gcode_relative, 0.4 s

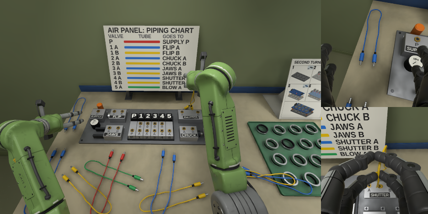R 636 -135 254, 82 0 -58, 0 -100 0, 0, tips 19 -6 147, 18 7 147, -18 12 149, -18 -2 144. L 541 419 121, 75 15 -64, 20 -98 0, 126, tips 18 74 147, 18 -74 147, -18 -74 147, -18 74 147. Base. Head 0 46. Camera 116 -1 635, 70 0 -72, 0 -100 0

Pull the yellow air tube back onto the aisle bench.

T1 G91 G1 X-27.0 Y12.0 Z24.9 A0.2 B-3.2 C0.1 S0.0
T2 G91 G1 X-0.3 Y0.6 Z-0.1
